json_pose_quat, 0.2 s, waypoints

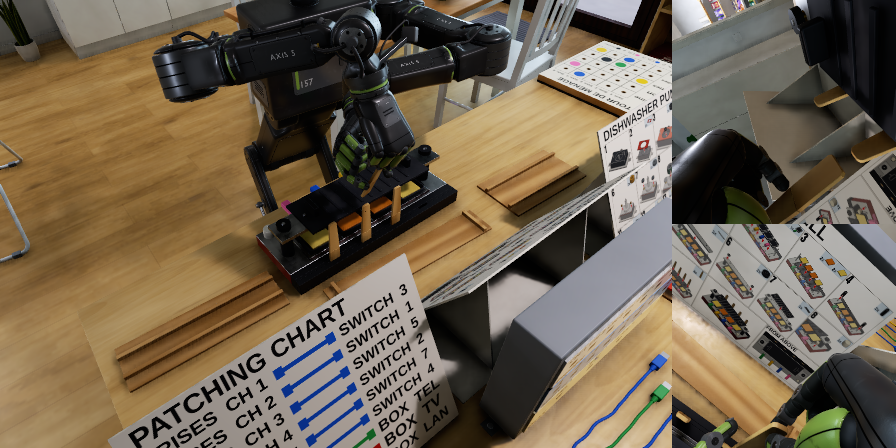R 522 -98 262, -32 -3 -95, 93 20 -32, 0, tips 15 39 124, 17 54 126, 7 44 63, -10 43 56, -22 42 51. L 499 -98 209, 94 13 -31, -14 99 0, 23, tips 15 -20 124, 15 -73 125, 6 -44 72, -10 -40 64, -22 -40 57. Base. Camera 1064 -454 767, -63 30 -71, 47 88 -5
{"right": {"position": [0.522, -0.098, 0.262], "rotation": [0.116, -0.623, -0.765, 0.114], "gripper": 0.000, "thumb": [0.015, 0.039, 0.124], "index": [0.017, 0.054, 0.126], "middle": [0.007, 0.044, 0.063], "ring": [-0.010, 0.043, 0.056], "little": [-0.022, 0.042, 0.051]}, "left": {"position": [0.499, -0.098, 0.209], "rotation": [0.586, -0.056, 0.807, 0.041], "gripper": 0.023, "thumb": [0.015, -0.020, 0.124], "index": [0.015, -0.073, 0.125], "middle": [0.006, -0.044, 0.072], "ring": [-0.010, -0.040, 0.064], "little": [-0.022, -0.040, 0.057]}, "base": [0.000, 0.000, 0.000]}

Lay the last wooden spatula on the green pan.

{"right": {"position": [0.523, -0.098, 0.262], "thumb": [0.017, 0.050, 0.120], "index": [0.018, 0.041, 0.121], "ring": [-0.010, 0.044, 0.056], "little": [-0.021, 0.042, 0.051]}, "left": {"position": [0.485, -0.099, 0.213], "rotation": [0.584, -0.057, 0.809, 0.043], "gripper": 0.024, "middle": [0.006, -0.044, 0.073], "ring": [-0.010, -0.040, 0.065], "little": [-0.022, -0.040, 0.058]}}
